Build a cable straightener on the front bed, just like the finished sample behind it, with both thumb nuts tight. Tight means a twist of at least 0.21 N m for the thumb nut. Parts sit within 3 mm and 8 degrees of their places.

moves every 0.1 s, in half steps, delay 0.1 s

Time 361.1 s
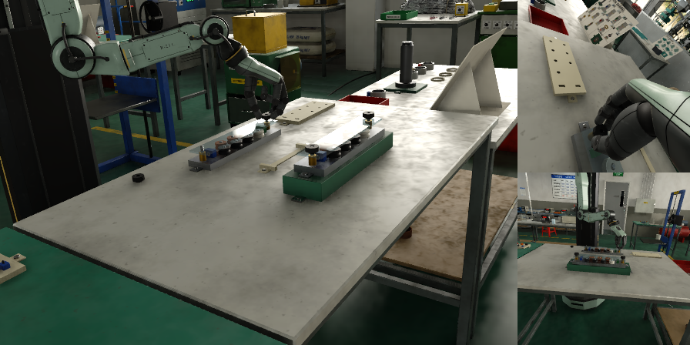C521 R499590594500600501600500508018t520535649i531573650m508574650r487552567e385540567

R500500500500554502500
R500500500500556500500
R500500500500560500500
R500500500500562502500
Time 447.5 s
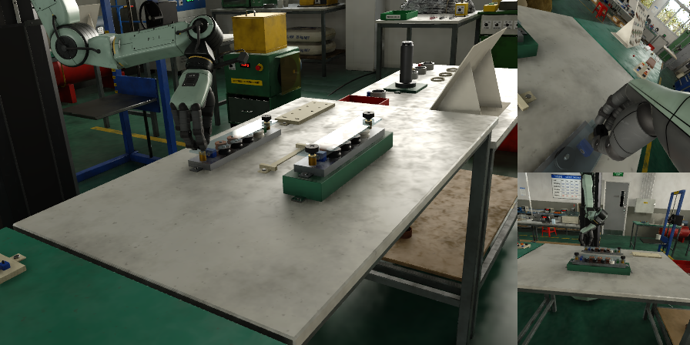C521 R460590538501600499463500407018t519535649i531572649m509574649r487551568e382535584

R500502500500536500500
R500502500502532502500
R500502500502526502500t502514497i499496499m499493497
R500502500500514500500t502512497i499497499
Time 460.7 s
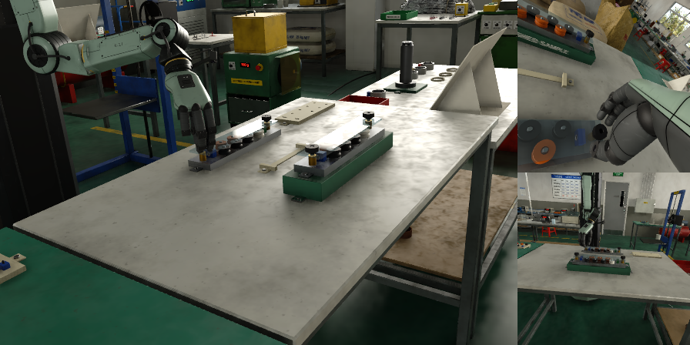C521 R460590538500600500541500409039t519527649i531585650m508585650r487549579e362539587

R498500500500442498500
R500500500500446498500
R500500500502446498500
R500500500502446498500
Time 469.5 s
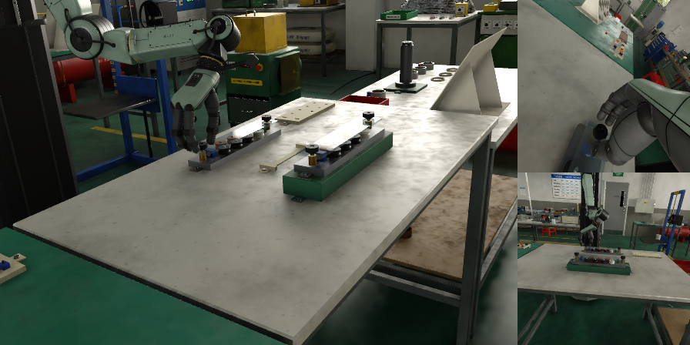C521 R460590538501600499434500424040t518526649i530585650m508586649r487549574e392531582

Rr500500504
hold
hold
R500500500500488500500
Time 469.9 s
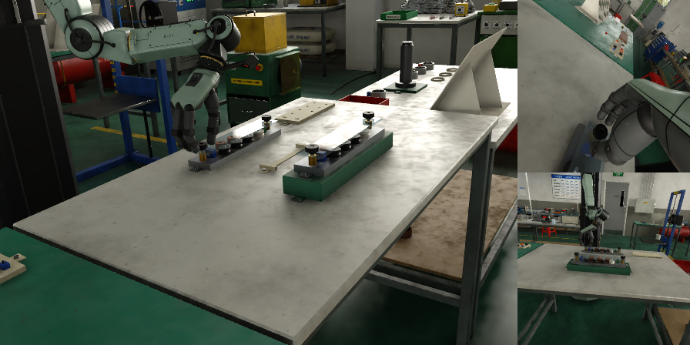C521 R460590538501600499434500424040t519526649i531586650m508586650r487549579e392531582

R500502500500470500500
R498502500500448500500
R498500500500428500500
R498498500500420498500
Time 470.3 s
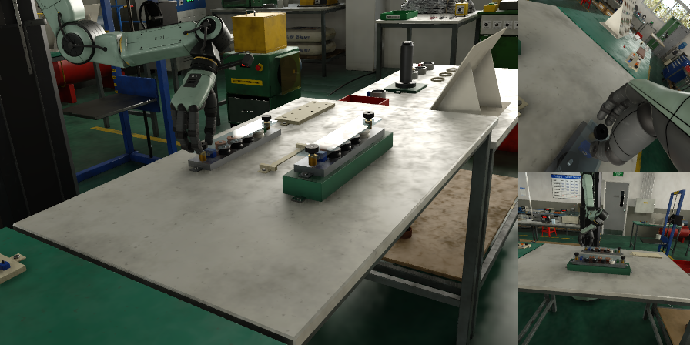C521 R460590538500600500460500408040t519526649i531586650m508586650r487549579e386533583

R500500500500418498500
R500500500498422498500
R498500500498426498500
R498500500500430498500
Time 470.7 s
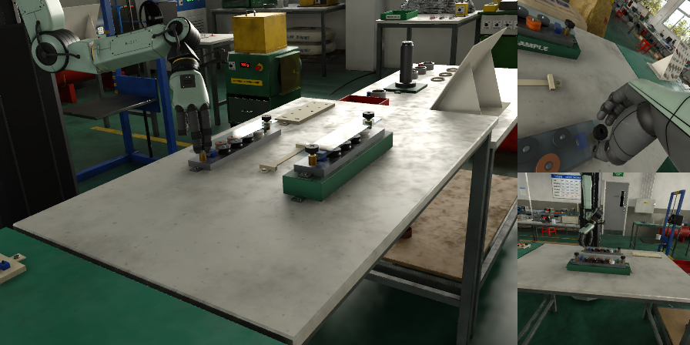C521 R461590538500600500520500402040t519526649i531586650m508586650r487549579e368538586

R498500500500436498500
R498500500500440498500
R500500500500444498500
R500498500500446498500
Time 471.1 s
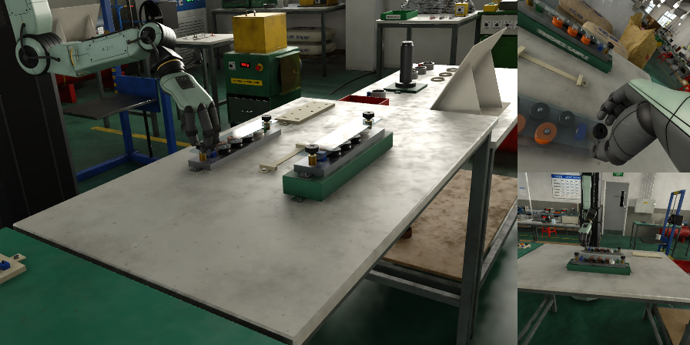C521 R460590539500600500564500423040t519526649i531586650m508586650r487549579e357540588

R500500500502446498500
R500500498502448498500
R500500498500448498500
R500498500500448500500
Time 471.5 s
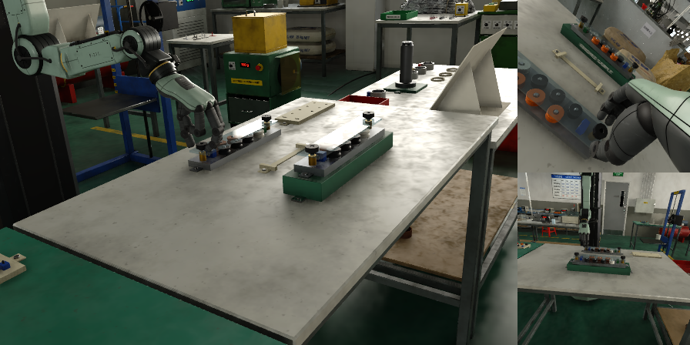C521 R460590539501600500590500456040t519526649i531586650m508586650r487549579e354540588

R500500500500446500500
R500500500500444500500
R500500500502442500500
R500500498502438500500
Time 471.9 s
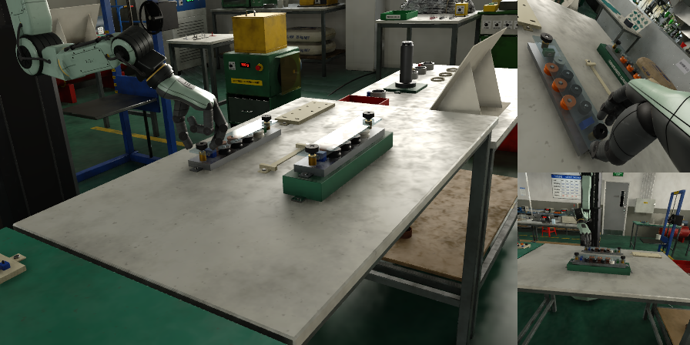C521 R460590540501600500600499497040t519526649i531586650m508586650r487549579e358539585

R500502498500434502500
R500500500500428502500
R500500500500424502500
R500500500500420502500
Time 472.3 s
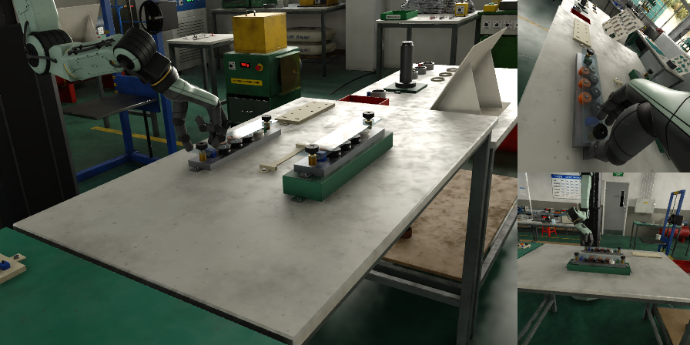C521 R460590540501600500587500548040t519526649i531586650m508586650r487549579e367538576

R500500498502418502500
R500500498502418502500
R500500500500418502500
R500498502500424504500
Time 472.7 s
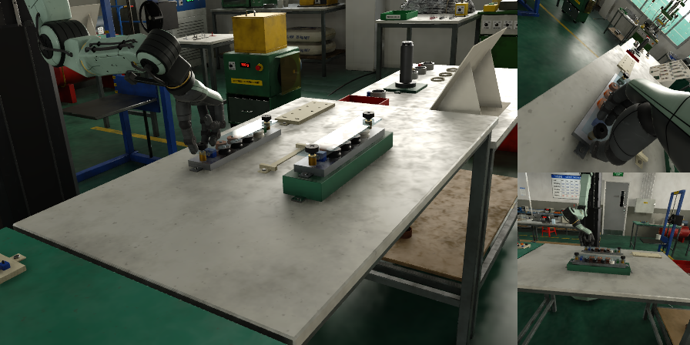C521 R460590539501600500542499591040t519526649i531586650m508586650r487549579e382532564

R500498500500440504500
R500498500500460502500
R500500500500482502500
R500500500498496502500
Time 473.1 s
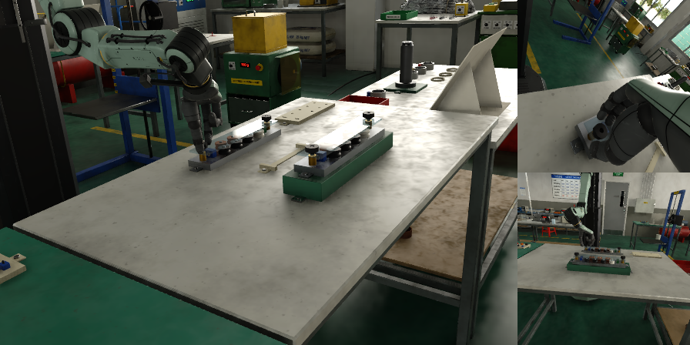C521 R460590539500600501503499600040t519526649i531586650m508586650r487549579e394525558

hold
hold
Rt500503500i500497500m500497500
Rt500505500i500495500m500495500
Rt500505500i500495500m500495500
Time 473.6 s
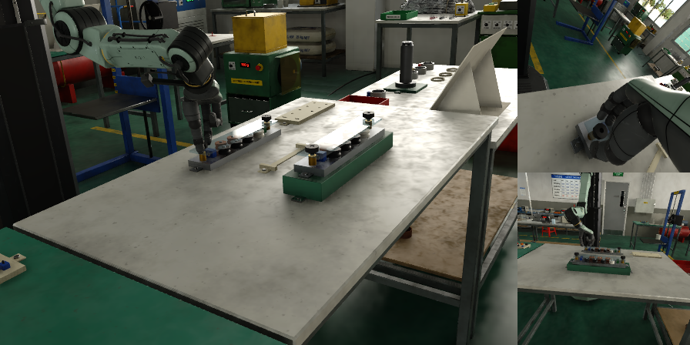C521 R460590539500600500503500600039t519527649i531585650m508585650r487549579e395524558

Rt500505500i500495500m500495500
Rt500504500i500495500m500495500
Rt500504500i500495500m500495500
Rt500504500i500495500m500495500
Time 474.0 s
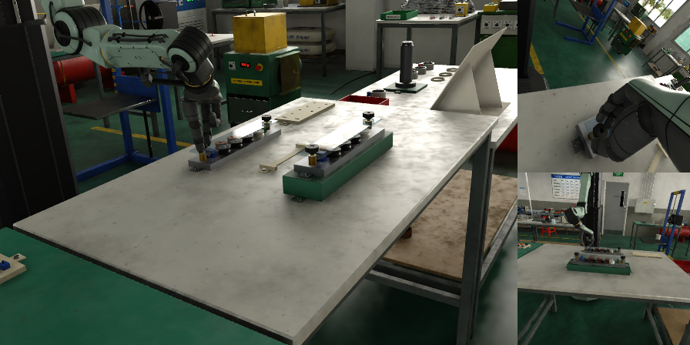C521 R460590539500600500503500600026t519533649i531578650m508579650r487549579e395524558

Rt500504500i500495500m500495500
Rt500499500i500500499m500494500
Rt500503499i500498499m500498499
Rt501510498i499495499m499497498r500500498
